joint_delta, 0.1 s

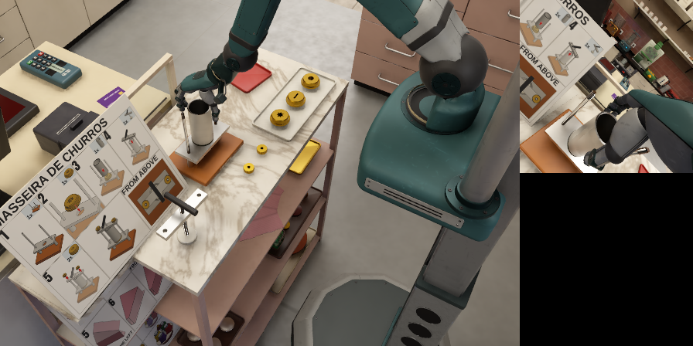R joints -6 47 114 -19 1, 592 68 172, 0 1 -100, 100 9 0, 76, tips 15 2 124, 21 92 125, 4 93 125. Torso joints 938. Base. Camera -27 812 1135, 32 -53 -78, -86 -51 0

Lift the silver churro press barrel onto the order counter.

R500500500500500488t500507500i500494500m500495500 B500500500
